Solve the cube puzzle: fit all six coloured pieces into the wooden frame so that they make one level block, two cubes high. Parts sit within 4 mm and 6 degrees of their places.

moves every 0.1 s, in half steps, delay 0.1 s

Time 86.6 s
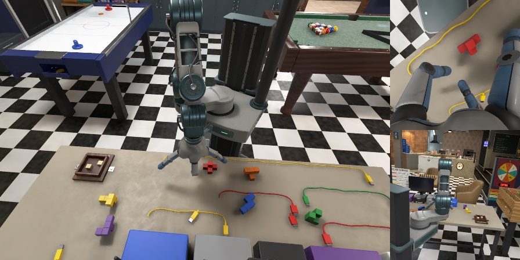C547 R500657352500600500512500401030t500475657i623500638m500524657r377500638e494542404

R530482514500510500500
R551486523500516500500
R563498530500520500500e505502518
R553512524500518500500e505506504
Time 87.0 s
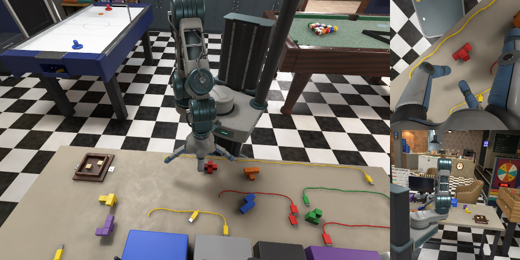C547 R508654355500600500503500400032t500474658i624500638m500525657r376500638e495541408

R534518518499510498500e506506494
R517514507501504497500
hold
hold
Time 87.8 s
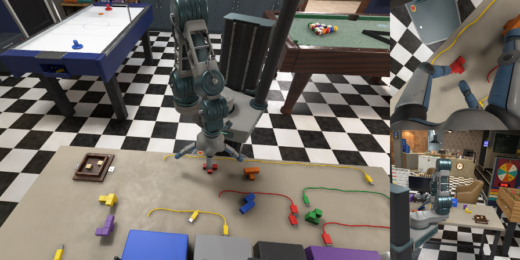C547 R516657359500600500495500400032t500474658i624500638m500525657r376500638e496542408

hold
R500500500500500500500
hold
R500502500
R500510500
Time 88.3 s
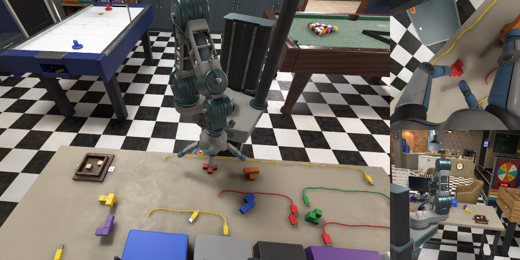C547 R518657360500600500494500400032t500474658i624500638m500525657r376500638e497542408

R498518501e506508490
R500522500500502500500e508510489
R499522503
R500522500
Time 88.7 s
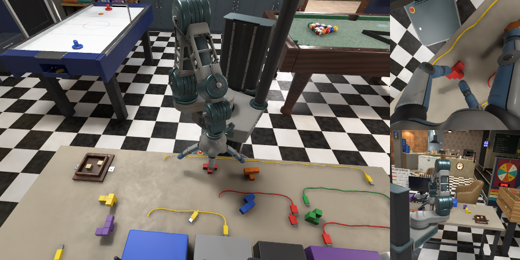C547 R518661360500600500493500400032t500474658i624500638m500525657r376500638e498543406

R499522498
hold
hold
R500500500
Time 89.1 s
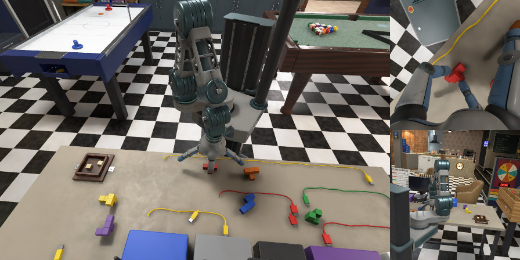C547 R518664360500600500493500400032t500474658i624500638m500525657r376500638e499544403

hold
Rt500505500m500495500
hold
Rt500505500m500495500
Rt500505500m500495500
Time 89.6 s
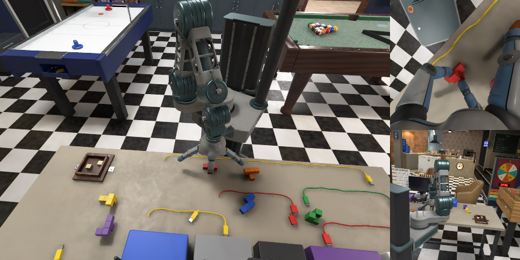C547 R518664360500600500493500400025t500478658i624500638m500522658r376500638e499544403

Rt500505500m500495500
Rt500505500m500495500
Rt500501500m500497500
Rt500503498i498500502m500495497r502500502
Rt500504497i496500504m500494496r504500504
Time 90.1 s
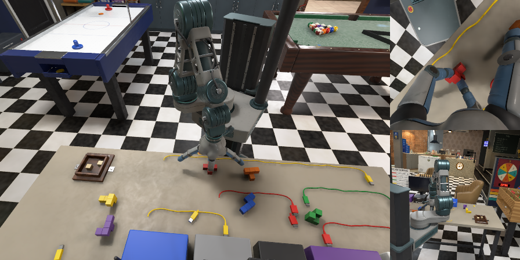C547 R518664360500600500493500400016t500483658i624500638m500518658r376500638e499544403

Rt500506498i494500505m500493497r505500505
Ri493500506r507500506
Ri493500505r506500505
Rt500504498i493500505
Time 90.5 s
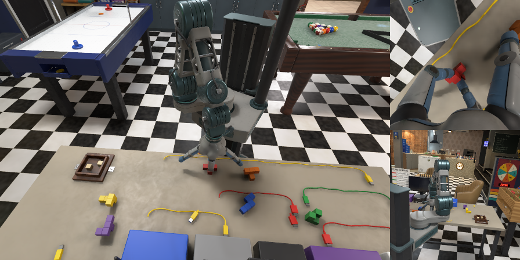C547 R518664360500600500493500400015t500484658i619500643m500518658r381500642e499544403

R500496500i494500505r504500503
R498482501i495500504
R491466500
R465462503i501500499r502500501
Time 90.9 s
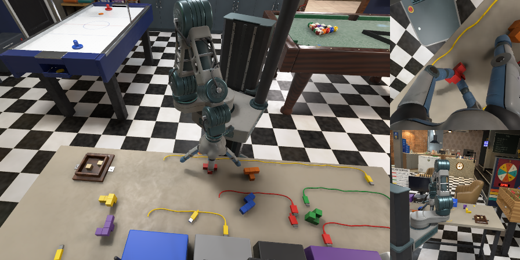C547 R518663360500600500493500400015t500484658i612500648m500518658r386500646e499544404

R432468504
R402478507i501500499r502500502
R382486508i498500501r503500502
R373492508
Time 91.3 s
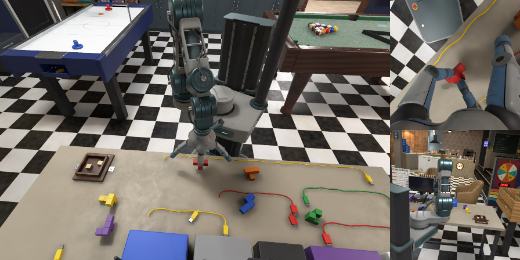C547 R504656361500600500493500400015t500484658i612500648m500518658r388500648e493542413

R373492508m500492496r500500499
R373492508i499500501r501500500
R373492508
R373492508
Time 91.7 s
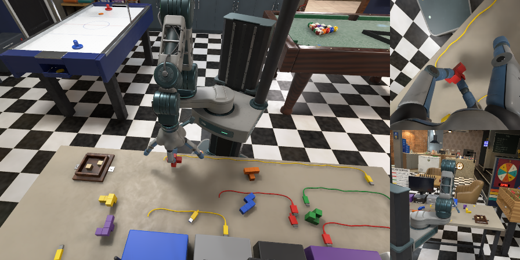C547 R477654362501600500493500400015t500483658i610500649m500518658r390500648e486542417

R372492507501502502500
R372492507
R372494507
R373494508
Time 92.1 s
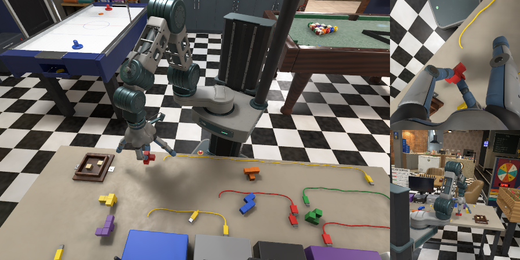C547 R450652364501600500493501400015t500483658i609500650m500517658r390500649e478545415

R373492508e444530489
R372492507
R375494507
R386500506
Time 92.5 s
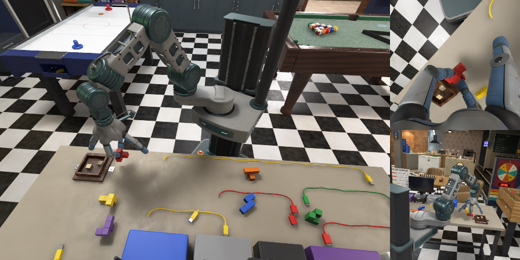C547 R422651366501600501493501400015t500483658i609500650m500517658r390500649e465551412

R401506505
R431514503
R459520499
R483514498
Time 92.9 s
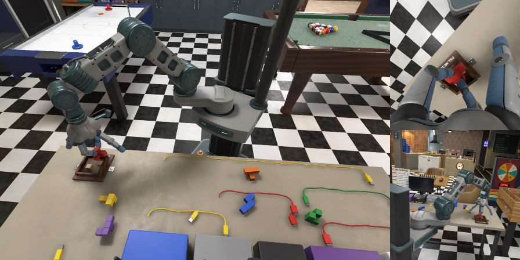C547 R401652367501600500493501400015t500483658i609500650m500517658r390500649e453559408

hold
hold
hold
R500500500501500502500
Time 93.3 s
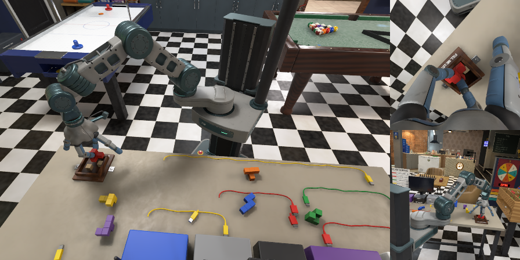C547 R399654367500600500493500400015t500483658i609500650m500517658r390500649e452561407

hold
R501502497498502501500
R499510494498504501500
R498514496499504503500
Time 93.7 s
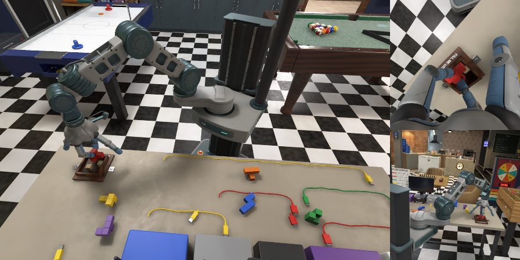C547 R399654367499600500492500400015t500483658i609500650m500517658r390500649e452560407

R498512496
R500508500
R500508500
R500512500
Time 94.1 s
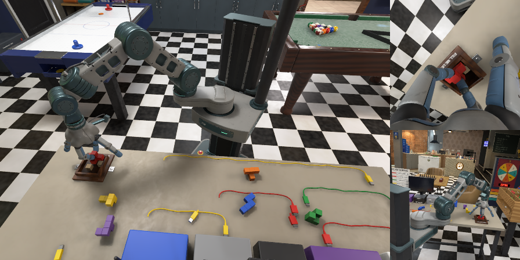C547 R398656366498600500490500400015t500483658i609500650m500517658r390500649e452561406

R502516499
R502518499
R504518498
R504514498
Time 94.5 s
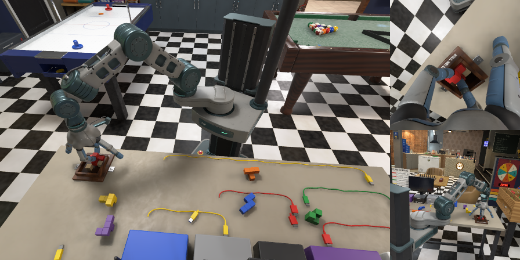C547 R398660366498600500490500400015t500483658i609500650m500517658r390500649e451562406

hold
R500502500
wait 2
R500500500t500502499m500497498
Rt500499500m500499500
R500498500t500498500m500502500
Rt500496500m500504500
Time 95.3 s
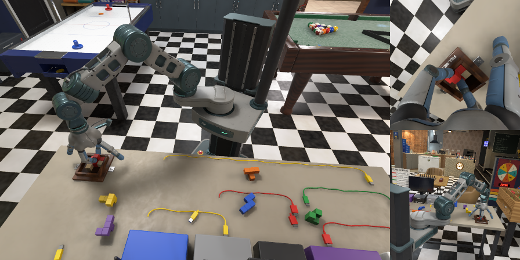C547 R399661366498600500490500400017t500482658i609500650m500518658r390500649e451563405

R500496500t500490500i504500497m500511500r496500497
R500494500t500479500i509500493m500522500r491500494
R502484499t500478500i511500491m500525500r489500492
R507470496t500482500i510500492r490500493
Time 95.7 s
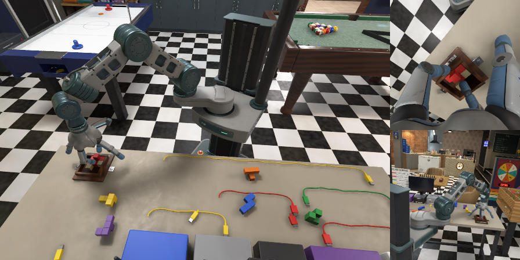C547 R399660366498600500490500400045t500467658i614500646m500532658r385500646e451562405

R533462489499506498500i507500494m500510499r493500494
R561462479499510498500
R591476470500514500500i503500498m500501500
R612494463502518499500r499500499e556470500
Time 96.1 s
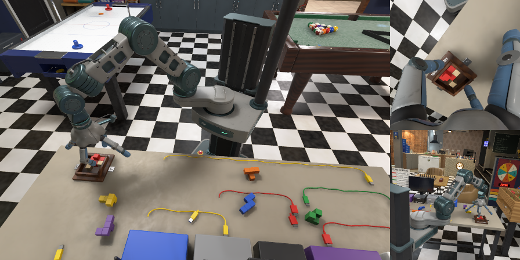C547 R408653363498600499485499401072t500454658i623500639m500546657r377500639e456557407

R620504461502520499500
R620504461499520498500
R622504458499520498500
R621504459501520497500
